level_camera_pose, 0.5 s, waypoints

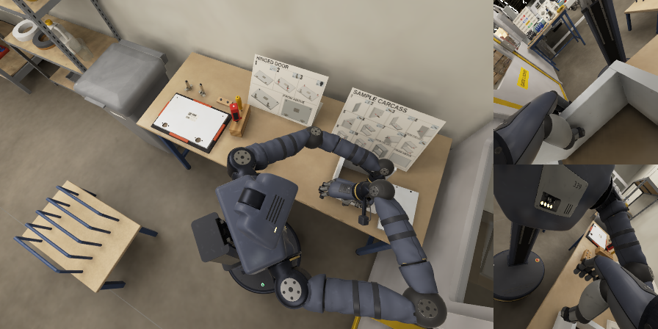R 226 976 264, 0 100 0, -91 0 42, 68, tips 15 5 124, 21 88 125, 4 88 125, -13 88 122, -28 90 109. L 383 1193 321, 4 100 1, 56 -4 83, 10, tips 15 -31 124, 22 -57 126, 5 -55 125, -12 -53 122, -27 -50 108. Base. Camera 1282, -10 91 40, 99 11 0
R557744316500600500409500542068t500500500i500500500m500500500r500500500l500500500 L596798330504600501556496583010t500500500i500500500m500500500r500500500l500500500 B500500500

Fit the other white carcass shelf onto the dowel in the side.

R556744316500600500409500542069i500501500 L596799330501600504556497583000t502454474i497530484m500509496r501505498l501501499
